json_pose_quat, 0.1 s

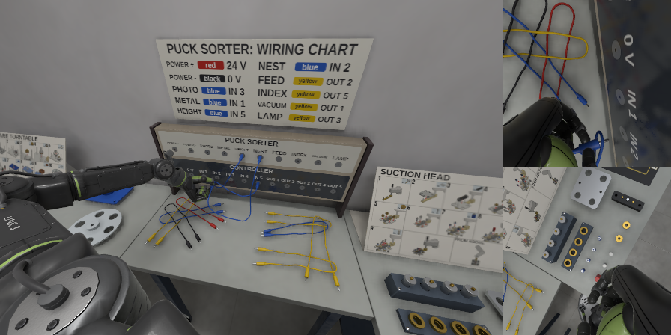R 350 -296 330, -4 87 -49, 37 -44 -82, 14, tips 17 27 106, 17 67 108, 7 43 74, -10 40 66, -21 40 59. L 439 487 136, 82 -50 -29, 15 -31 94, 0, tips 17 -34 107, 19 -55 108, 6 -45 63, -10 -43 56, -22 -42 51. Base. Head 36 35. Camera 92 53 605, 66 48 -57, 59 -81 0
{"right": {"position": [0.350, -0.296, 0.330], "rotation": [0.499, -0.845, -0.173, -0.078], "gripper": 0.014, "thumb": [0.017, 0.027, 0.106], "index": [0.017, 0.067, 0.108], "middle": [0.007, 0.043, 0.074], "ring": [-0.010, 0.040, 0.066], "little": [-0.021, 0.040, 0.059]}, "left": {"position": [0.439, 0.487, 0.136], "rotation": [0.489, 0.734, 0.326, 0.341], "gripper": 0.000, "thumb": [0.017, -0.034, 0.107], "index": [0.019, -0.055, 0.108], "middle": [0.006, -0.045, 0.063], "ring": [-0.010, -0.043, 0.056], "little": [-0.022, -0.042, 0.051]}, "base": [0.000, 0.000, 0.000], "head": [0.629, 0.610]}

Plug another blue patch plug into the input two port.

{"right": {"position": [0.351, -0.297, 0.330], "rotation": [0.500, -0.845, -0.173, -0.078], "thumb": [0.017, 0.026, 0.106], "middle": [0.007, 0.044, 0.073], "ring": [-0.010, 0.040, 0.065]}, "left": {"position": [0.450, 0.489, 0.134], "rotation": [0.487, 0.735, 0.326, 0.341], "thumb": [0.018, -0.047, 0.100], "index": [0.021, -0.043, 0.101], "middle": [0.006, -0.046, 0.062], "little": [-0.022, -0.042, 0.050]}}
